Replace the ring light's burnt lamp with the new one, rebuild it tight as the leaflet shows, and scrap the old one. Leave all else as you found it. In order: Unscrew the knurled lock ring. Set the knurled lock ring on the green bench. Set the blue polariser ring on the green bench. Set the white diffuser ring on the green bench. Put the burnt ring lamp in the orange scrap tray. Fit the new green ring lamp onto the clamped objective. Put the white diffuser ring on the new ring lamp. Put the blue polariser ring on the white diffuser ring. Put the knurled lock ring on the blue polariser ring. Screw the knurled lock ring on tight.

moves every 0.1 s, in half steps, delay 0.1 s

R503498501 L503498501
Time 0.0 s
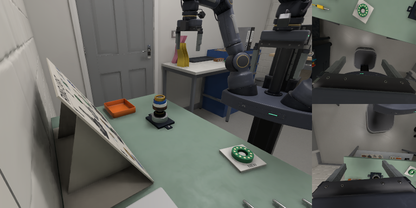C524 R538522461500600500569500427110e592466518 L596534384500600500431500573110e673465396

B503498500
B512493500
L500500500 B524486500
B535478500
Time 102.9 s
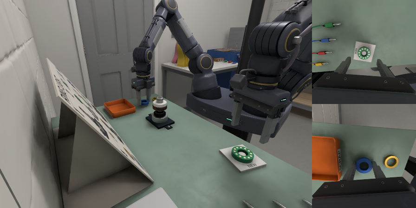C524 R485585441500600500573500569049e513475493 L564564346501600500460500592079e626467375

hold
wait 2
R503500501
R503502501
R501502502
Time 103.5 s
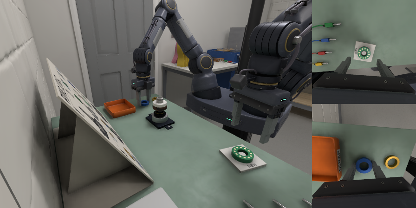C524 R485585441499600500573500569049e513475493 L564564346501600500460500592079e626467375

R500502500
hold
R501502502
R503502501
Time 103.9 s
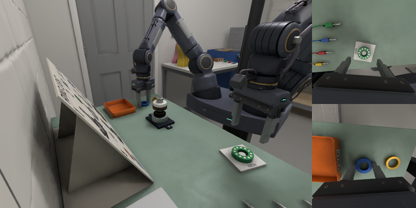C524 R485586441499600500573500569049e513476493 L564564346501600500460500592079e626467375

R503502501
R503502501
hold
R501498502
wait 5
R503498501500500500518
hold
hold
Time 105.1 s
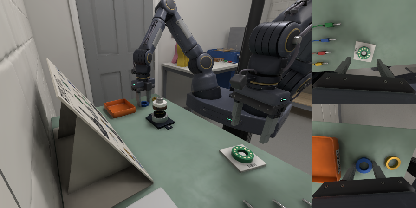C524 R485586441500600500573500569049e513476493 L564564346501600500460500592079e626467375

hold
hold
hold
R501500502
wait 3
R503488501
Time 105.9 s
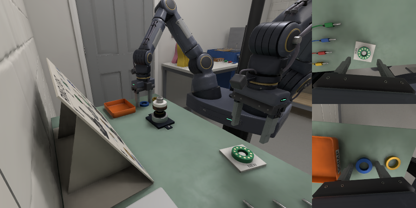C524 R485587441500600500573500569067e513476493 L564564346501600500460500592079e626467375

R502476499
R502460499
R503450498
R511444483
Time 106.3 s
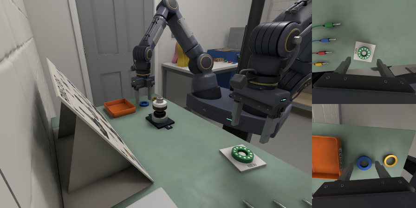C524 R485581441499600500573500569067e515474494 L564564346501600500460500592079e626467375

R519442466
R525442450
R528442441
R529442438
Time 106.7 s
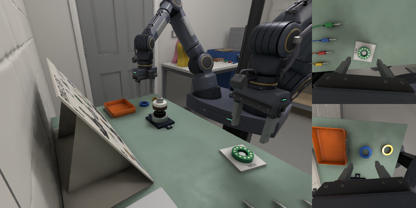C524 R488570433499600500573500569067e519471494 L564564346501600500460500592079e626467375

R530442440499500498500
R530448443
R528454441
R531468437
